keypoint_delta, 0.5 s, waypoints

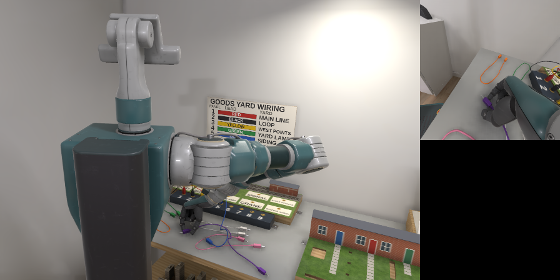R -63 660 1017, -21 93 -31, -83 0 56, 14, tips 15 27 125, 15 67 125, 6 44 69, -10 41 61, -22 40 55. Camera 675, 1 30 95, 100 -2 0

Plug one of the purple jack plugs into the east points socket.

R520496529471476463478476458t500500500i500499500m500500505r500499506l500500504
